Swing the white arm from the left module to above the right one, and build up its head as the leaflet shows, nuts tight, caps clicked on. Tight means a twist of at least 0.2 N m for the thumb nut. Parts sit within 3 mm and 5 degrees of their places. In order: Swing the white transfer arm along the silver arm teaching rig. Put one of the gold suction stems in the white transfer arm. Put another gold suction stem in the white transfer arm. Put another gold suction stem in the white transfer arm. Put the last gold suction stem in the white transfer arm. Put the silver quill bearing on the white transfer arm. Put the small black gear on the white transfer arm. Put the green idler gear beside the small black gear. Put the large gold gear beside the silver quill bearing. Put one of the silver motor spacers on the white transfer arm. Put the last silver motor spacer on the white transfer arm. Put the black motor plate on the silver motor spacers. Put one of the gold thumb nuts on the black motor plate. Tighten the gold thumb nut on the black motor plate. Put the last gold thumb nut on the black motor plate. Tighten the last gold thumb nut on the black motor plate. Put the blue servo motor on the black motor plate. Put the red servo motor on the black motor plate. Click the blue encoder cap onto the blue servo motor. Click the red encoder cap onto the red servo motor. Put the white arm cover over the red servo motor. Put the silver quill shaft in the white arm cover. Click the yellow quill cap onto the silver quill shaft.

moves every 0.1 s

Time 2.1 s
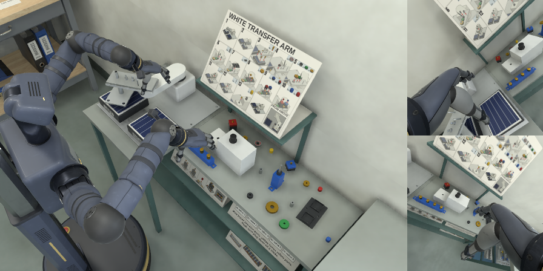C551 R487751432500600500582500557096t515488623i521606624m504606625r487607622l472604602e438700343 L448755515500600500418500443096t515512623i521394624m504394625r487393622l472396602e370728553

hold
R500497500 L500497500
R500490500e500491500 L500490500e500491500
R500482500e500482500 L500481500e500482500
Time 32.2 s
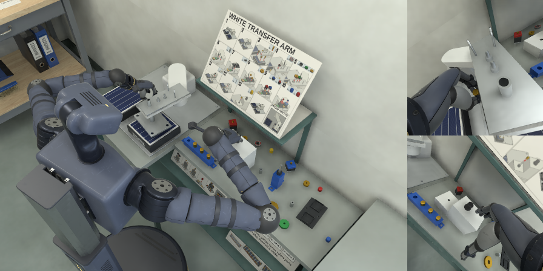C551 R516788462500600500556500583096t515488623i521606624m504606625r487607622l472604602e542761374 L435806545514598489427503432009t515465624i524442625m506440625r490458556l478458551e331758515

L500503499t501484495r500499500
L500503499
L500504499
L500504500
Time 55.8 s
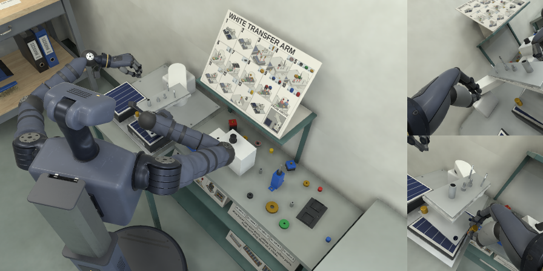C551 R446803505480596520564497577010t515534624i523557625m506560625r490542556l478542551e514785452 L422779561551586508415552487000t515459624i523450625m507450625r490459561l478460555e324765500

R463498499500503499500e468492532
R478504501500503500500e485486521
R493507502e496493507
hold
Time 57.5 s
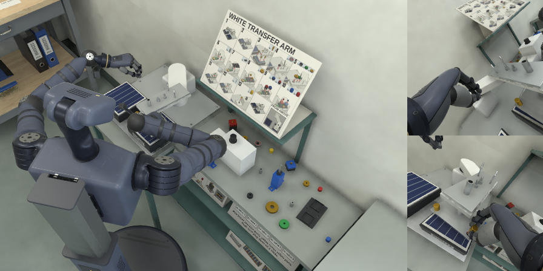C551 R438806506481596520566497575010t515534624i523557625m506560625r490543555l478542551e506783460 L422779561551586508415552487000t515459624i523450625m507450625r490459561l478460555e324765500

hold
R500501500
R500502500
R500503500
R500503500
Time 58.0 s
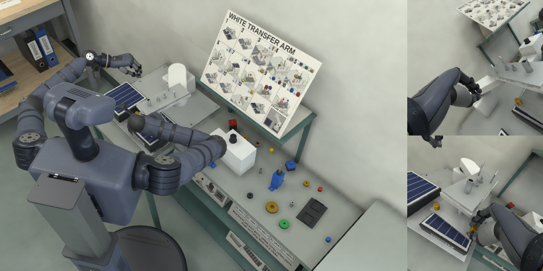C551 R438807506481596520566497575010t515534624i523557625m506560625r490543555l478542551e506783459 L422779561551586508415552487000t515459624i523450625m507450625r490459561l478460555e324765500

R500504500
R500504500
R500503500t500511497i499495499m499492496
R500502499
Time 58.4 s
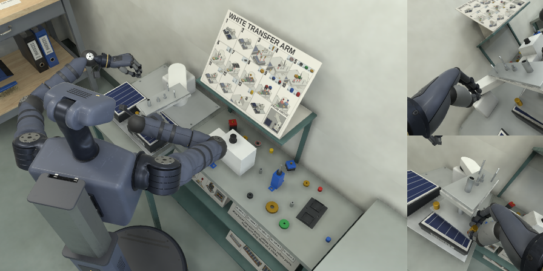C551 R438809506481596520566497575010t515533624i523557625m506559625r490543555l478542551e507784459 L422779561551586508415552487000t515459624i523450625m507450625r490459561l478460555e324765500

hold
hold
hold
R499506500
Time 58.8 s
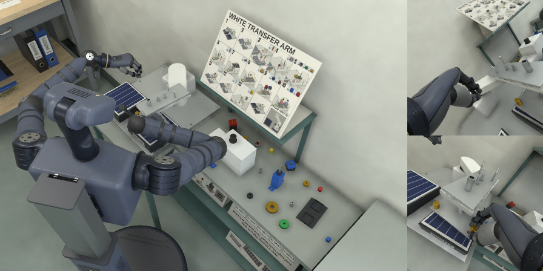C551 R438809506481596520566497575010t515533624i523557625m505559625r490543555l478542551e507784459 L422779561551586508415552487000t515459624i523450625m507450625r490459561l478460555e324765500

R499511500
R499511500
R500507500
R500504500
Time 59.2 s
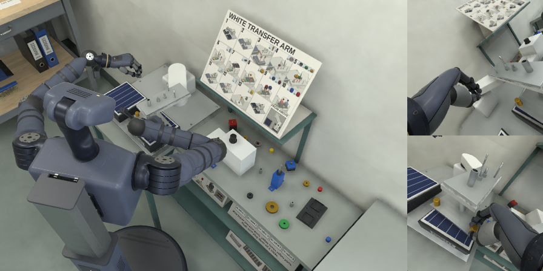C551 R438813506481596520566497575010t515533624i523557625m505559625r490543555l478542551e506786457 L422779561551586508415552487000t515459624i523450625m507450625r490459561l478460555e324765500

hold
hold
hold
Rt499506499i500498499m500496499
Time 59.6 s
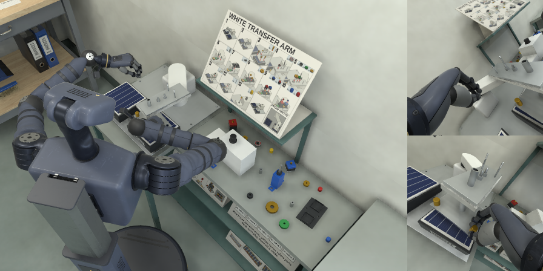C551 R438813506481596520566497575010t515533624i523557625m505559625r490543555l478542551e506786457 L422779561551586508415552487000t515459624i523450625m507450625r490459561l478460555e324765500

Rt499500500i500499500m500499500
Rt500499500i500502500m500502500
R501498499t500497500i500503500m500503500
R505491496t500497500i500504500m500504500
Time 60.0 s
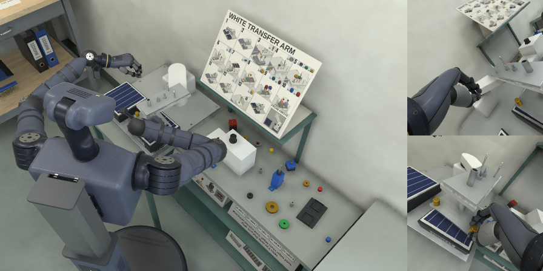C551 R438813506481596520566497575015t515530625i524559625m506562625r490543555l478542551e507786457 L422779561551586508415552487000t515459624i523450625m507450625r490459561l478460555e324765500

R510484492t500501500i500499500m500499500e509492499
R524491489t500495500i500507500m500505500r500499502l500499501e523491488
R538503490500501500500t500496500r500496503l501498505e534493474
R545514495499504500500r500499505l500499504e537495467
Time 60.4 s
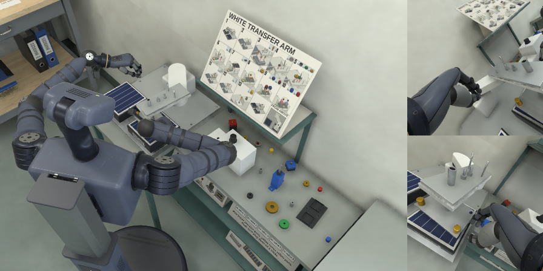C551 R450811502481596520567497574025t515526625i524566625m506566625r490541558l478540553e516783452 L422779561551586508415552487000t515459624i523450625m507450625r490459561l478460555e324765500

R546519500499507500500m501502500r500499504l501498504e532495467
R545522503499510500500r500500506l501499504e526497469
R544522503500512500500l501499504e521497472
R544519498500514500500r500500504e519496473
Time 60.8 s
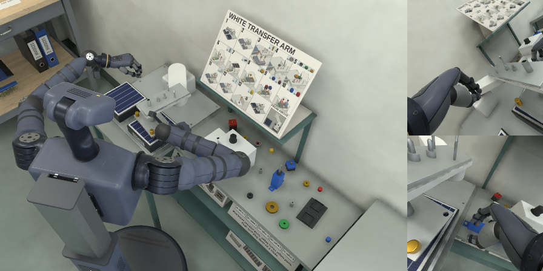C551 R470820502484596522578498563027t515526625i524567626m506567625r490540564l479539559e527781438 L422779561551586508415552487000t515459624i523450625m507450625r490459561l478460555e324765500

R544515490500516500500e517495473
R541508480500517500500e516494473
R537502472499517500500
R532496470499517500500
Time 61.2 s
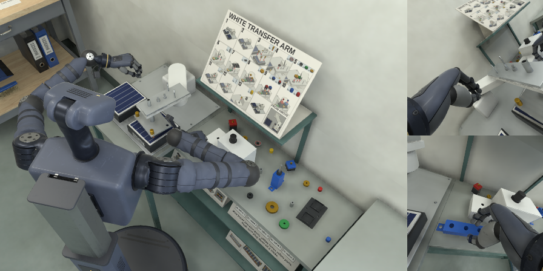C551 R487823493490596525591499542027t515526625i524567626m507567625r490540566l479539559e534779426 L422779561551586508415552487000t515459624i523450625m507450625r490459561l478460555e324765500

R528494473499517500500
R523497480499514500500 L500500500
R518502487499511500500
R510503493
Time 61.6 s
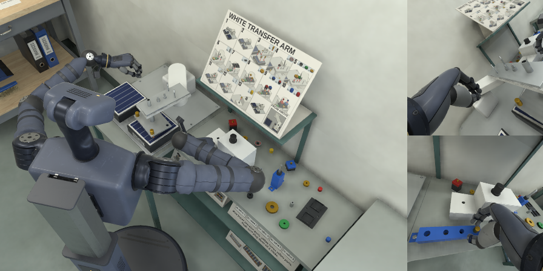C551 R496822485494597525597500524027t515526625i524567626m507567625r490540566l479539559e538776418 L422779561551586508415552487000t515459624i523450625m507450625r490459561l478460555e324765500

R503501498500502500500
hold
hold
R507506496
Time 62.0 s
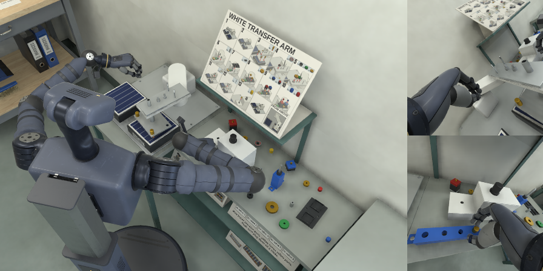C551 R496823485494596526597500523027t515526625i524567626m507567625r490540566l479539559e538776418 L422779561551586508415552487000t515459624i523450625m507450625r490459561l478460555e324765500

R513512492
R511516493
R505516497t500506499i500495500m500496500
R501510499t500507499m500495500
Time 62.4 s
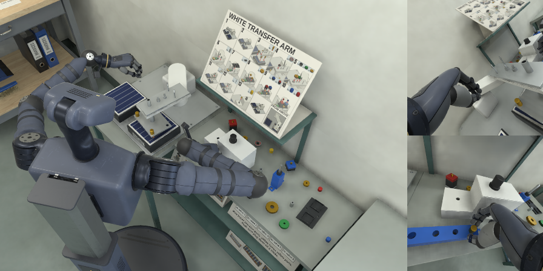C551 R500829482494597525597500523022t515528624i524565626m507565625r490540566l479539559e539775413 L422779560551586508415552487000t515459624i523450625m507450625r490459561l478460555e324765500

R499503500t500506500i500494500
Rt500504500i500494500m500495500
Rt500503500i500494500m500496500
Ri500494500m500495500
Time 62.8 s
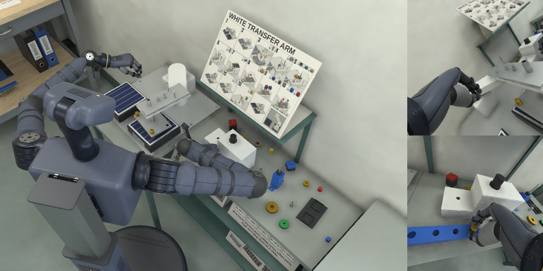C551 R500829482494597526597499523013t515532625i524559626m507561625r490540566l479539559e539775413 L422779560551586508415552487000t515459624i523450625m507450625r490459561l478460555e324765500

Rt500505499i499498499m500499500
Rt501512496i499496497m499497498r500500498l500501498
Rt502518494i498493497m499494497r500500497l501500497
Ri498492497m499493497l501500497
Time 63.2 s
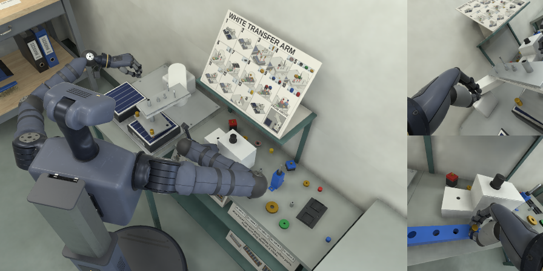C551 R500829482494597525597500523009t515535624i524558625m506561625r490540563l479539557e539775413 L422779561551586508415552487000t515459624i523450625m507450625r490459561l478460555e324765500

Ri498491497m500492497r500500497l501500497
R500498500r500500497e502496502
R500488500l500500498
R498477502500499500500t501515495r500500497l500500498
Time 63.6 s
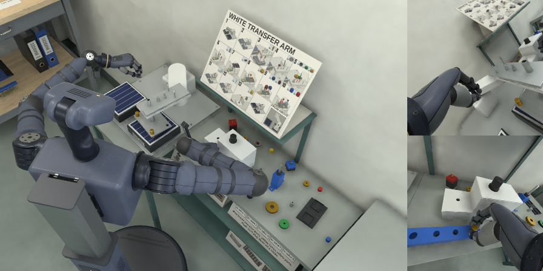C551 R500826482494597525597500524009t515535624i524558625m506560625r490540560l479539554e540774413 L422779561551586508415552487000t515459624i523450625m507450625r490459561l478460555e324765500

R488476509499495500500
R479481519499490499500
R478486534500485499500r500501498l500501499
R482488546500483499500
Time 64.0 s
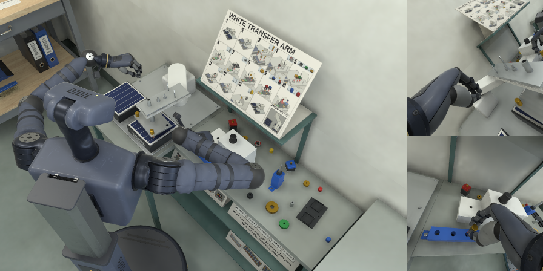C551 R492818493491597523592499539009t515535624i524558625m506560625r490541558l479540552e538775421 L422779561551586508415552487000t515459624i523450625m507450625r490459561l478460555e324765500

R482486550500483499500e490497532
R478482548500484500500r499501499l500501499
R469477537501486500500
R460474525501489500500
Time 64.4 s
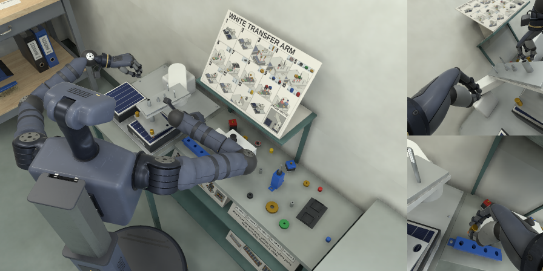C551 R481810511487597521581498559009t515535624i524558625m506560625r490542557l478541551e532774436 L422779561551586508415552487000t515459624i523450625m507450625r490459561l478460555e324765500

R453474513501491499500r500501499l500501499e476500539
R450478505500492499500e474500538
R451487502500493499500e471503534
R457495502e471506528
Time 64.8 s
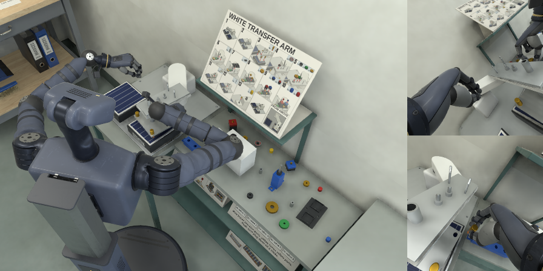C551 R461803514486597519574497567009t515535624i524558625m506560625r490542556l478542551e521775452 L422779561551586508415552487000t515459624i523450625m507450625r490459561l478460555e324765500

R473503502501498500500e480505516
R489507502
R498506501
hold
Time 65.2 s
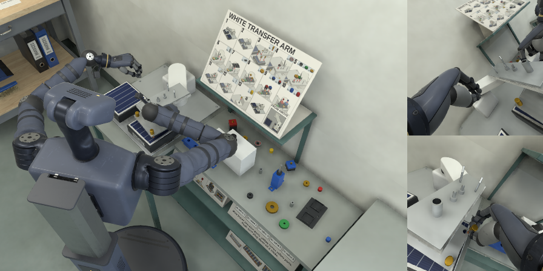C551 R456804515486597520573497568009t515535624i524558625m506560625r490542556l478542551e516777456 L422779561551586508415552487000t515459624i523450625m507450625r490459561l478460555e324765500

hold
hold
R498501502
R497501504
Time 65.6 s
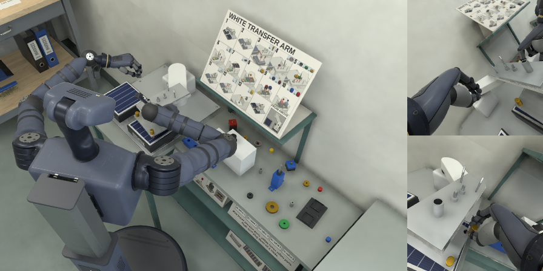C551 R455805515486597520573497568009t515535624i524558625m506560625r490542556l478542551e516777456 L422779561551586508415552487000t515459624i523450625m507450625r490459561l478460555e324765500

R496501506
R497501506
R498502503
R499502500
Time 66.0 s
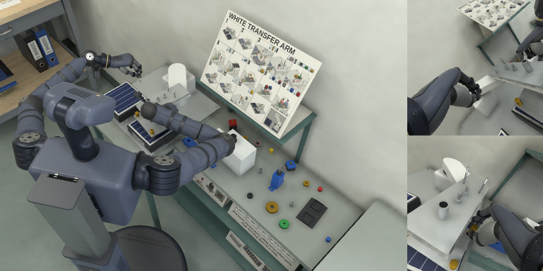C551 R454806517486597520573497568009t515535624i524558625m506560625r490542556l478542551e514777458 L422779561551586508415552487000t515459624i523450625m507450625r490459561l478460555e324765500

R500503499
R500502500
R500501500
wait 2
R500501500
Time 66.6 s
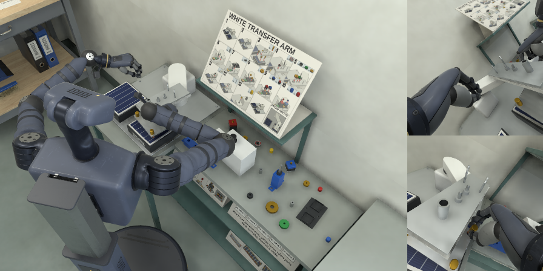C551 R454806517486597520573497568009t515535624i524558625m506560625r490542556l478542551e514778457 L422779561551586508415552487000t515459624i523450625m507450625r490459561l478460555e324765500

R500503500
R500504500
R500504500
R500503500
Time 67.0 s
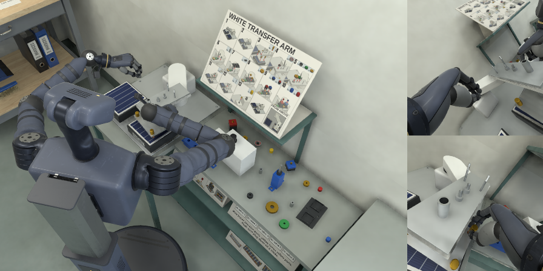C551 R454808517486597520573497568009t515535624i524558625m506560625r490542556l478542551e514778457 L422779561551586508415552487000t515459624i523450625m507450625r490459561l478460555e324765500

R500503500
R500503500
R500502500
hold
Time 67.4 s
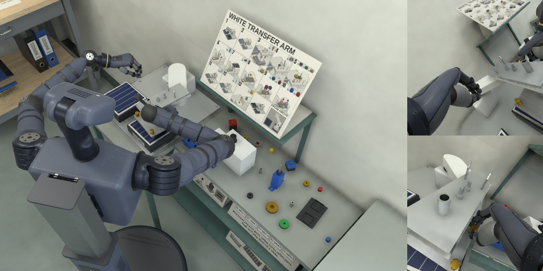C551 R454809517486597520573497568009t515535624i524558625m506560625r490542556l478542551e514779457 L422779561551586508415552487000t515459624i523450625m507450625r490459561l478460555e324765500

Rm500491496r500501500
hold
hold
R500506500
R500511500
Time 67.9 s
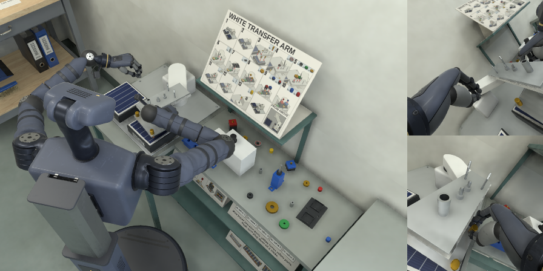C551 R454810517486597520573497568009t515535624i524558625m506560625r490543556l478542551e514779456 L422779561551586508415552487000t515459624i523450625m507450625r490459561l478460555e324765500

R500511499
R500507500
hold
hold
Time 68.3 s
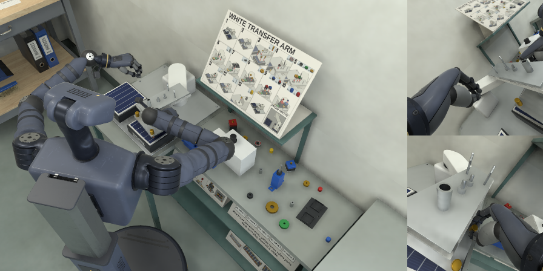C551 R454813518486597520573497568009t515535624i524558625m506560625r490543556l478542551e514781455 L422779561551586508415552487000t515459624i523450625m507450625r490459561l478460555e324765500

hold
Rt500508498i499496499m500496498
Rt499500500i500499500m500499500
Rt500499500i500502500m500501500
R500498499t500498500i500503500m500503500
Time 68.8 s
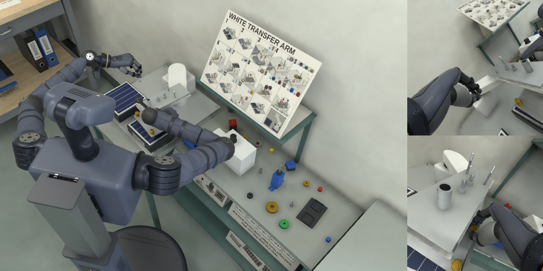C551 R454813518486597520573497568012t515533624i524559626m507561625r490543556l478542551e514781455 L422779561551586508415552487000t515459624i523450625m507450625r490459561l478460555e324765500

R504490494t500497500i500504500m500504500
R512483490499500499500t500501500i500499500m500499500e511489497
R529488493497499498500t500493500i500508500m500507500r500499502l500499501e522486488
R544498498496498497500t500489500i500513500m500510500r500500504l501498505e531486477
